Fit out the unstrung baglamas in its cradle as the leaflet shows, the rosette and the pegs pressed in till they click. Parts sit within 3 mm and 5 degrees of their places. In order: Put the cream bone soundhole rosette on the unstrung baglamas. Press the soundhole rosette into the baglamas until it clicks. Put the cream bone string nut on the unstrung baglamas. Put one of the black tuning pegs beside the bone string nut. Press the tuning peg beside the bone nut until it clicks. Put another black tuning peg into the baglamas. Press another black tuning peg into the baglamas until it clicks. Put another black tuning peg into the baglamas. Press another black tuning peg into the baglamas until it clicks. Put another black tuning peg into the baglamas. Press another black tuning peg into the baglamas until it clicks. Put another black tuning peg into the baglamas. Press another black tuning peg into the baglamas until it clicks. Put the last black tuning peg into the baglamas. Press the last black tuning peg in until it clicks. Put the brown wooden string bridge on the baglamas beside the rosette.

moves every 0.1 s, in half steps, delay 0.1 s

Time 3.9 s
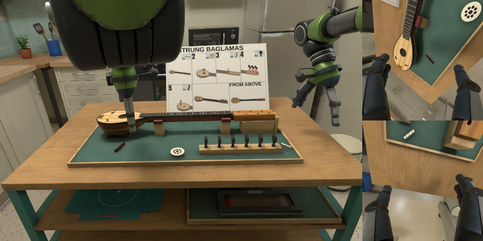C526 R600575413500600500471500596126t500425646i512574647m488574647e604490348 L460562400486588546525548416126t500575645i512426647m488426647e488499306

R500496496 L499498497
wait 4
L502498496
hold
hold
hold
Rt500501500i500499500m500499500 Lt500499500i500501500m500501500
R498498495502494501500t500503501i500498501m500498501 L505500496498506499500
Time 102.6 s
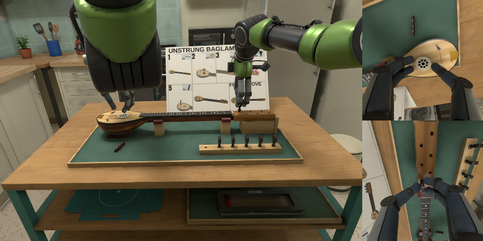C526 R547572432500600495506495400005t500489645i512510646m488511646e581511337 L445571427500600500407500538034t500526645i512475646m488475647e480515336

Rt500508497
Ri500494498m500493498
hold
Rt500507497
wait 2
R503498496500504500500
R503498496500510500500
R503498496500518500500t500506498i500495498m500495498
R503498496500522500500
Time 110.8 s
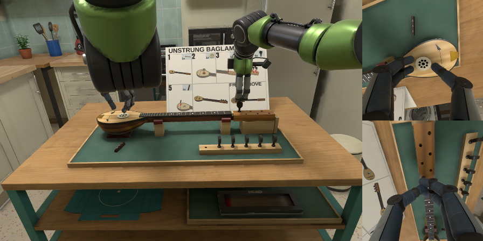C526 R546569432500600500498500400000t500501642i512501644m488501644e581512335 L445571427500600500407500538034t500526645i512475646m488475647e480514336

R502500498
R503498496
R503490496
R501482496t500519487i500483491m500483490
R501478496t500511492i500490494m500490494
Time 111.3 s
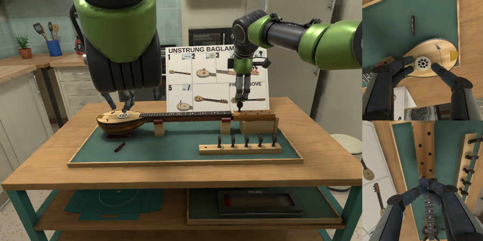C526 R546569432500600499498499400000t500501642i512501644m488501644e581512335 L445571428500600500407500538034t500526645i512475646m488475647e480515336

R501480494t500495501i500504500m500504500
Rt500484504i500513502m500514502
Rt500484504i500513502m500514502
Ri500511502
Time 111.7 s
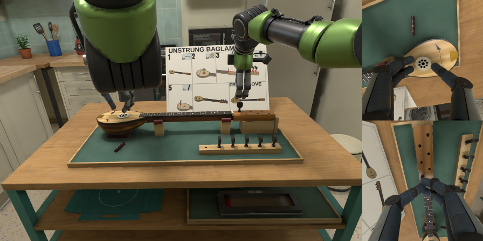C526 R546566432500600500498500400000t500493643i512507645m488507645e581512335 L445571427500600500407500538034t500526645i512475646m488475647e480515336

hold
hold
R502498498
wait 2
R500498490500506500500
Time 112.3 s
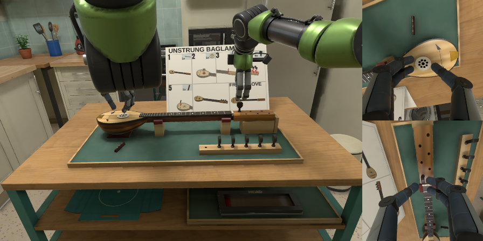C526 R546566432500600499498499400014t500484646i512515646m488516647e581512335 L445571427500600500407500538034t500526645i512475646m488475647e480515336

R497498483500514500500
R494498477500520500500
R493496474500522500500
R491496472500524500500
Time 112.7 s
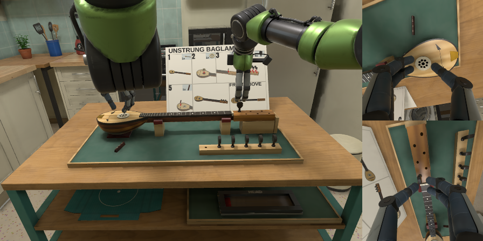C526 R545566430500600499490499400014t500484646i512515646m488516647e581513334 L445571427500600500407500538034t500526645i512475646m488475647e480515336

R491498470500524500500
R489500470500528500500
R487500469500528500500
R485498469498530500500
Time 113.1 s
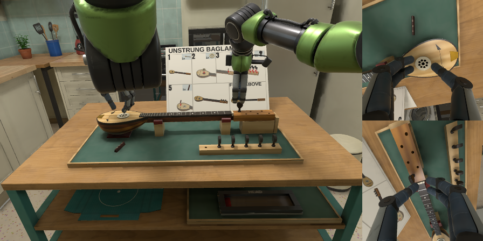C526 R543566424500600499474499404014t500484646i512515646m488516647e579514331 L445571427500600500407500538034t500526645i512475646m488475647e480515336

R485498469498532500500
R483498469498534500500
R485502469500534502500
R483504469500536502500
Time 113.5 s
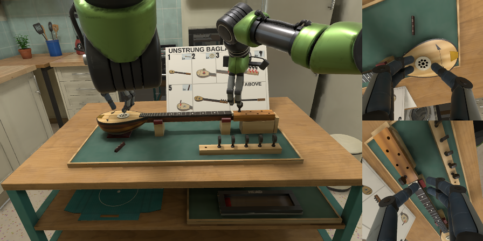C526 R540566420500600499458499409014t500484646i512515646m488516647e578514330 L445571427500600500407500538034t500526645i512475646m488475647e480515336

R483508469498538502500
R481508468498538500500
R481510470498540500500
R479512470498540500500
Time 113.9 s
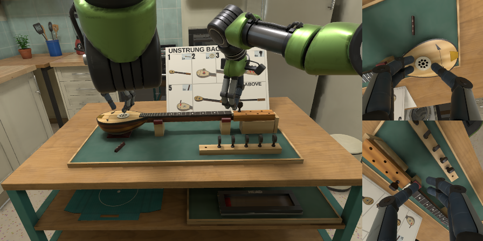C526 R537567415498600498439498420014t500484646i512515646m488516647e576513330 L445571427500600500407500538034t500526645i512475646m488475647e480515336

R479514470500540502500
R481514470500540502500
R483516469500540502500
R483518469498540502500
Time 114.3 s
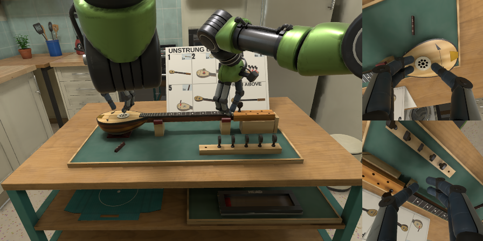C526 R533570410497600498422497437014t500484646i512515646m488516647e573512330 L445571427500600500407500538034t500526645i512475646m488475647e480515336

R485520469498540502500
R485520469498540500500
R487520471500538500500
R487518471500536500500
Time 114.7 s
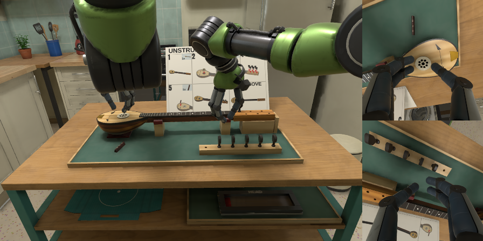C526 R530573405497600498410496457014t500484646i512515646m488516647e570511330 L445571427500600500407500538034t500526645i512475646m488475647e480515336

R489518472500536500500
R487516471500536500500
R485516471500536500500
R487514471500534502500
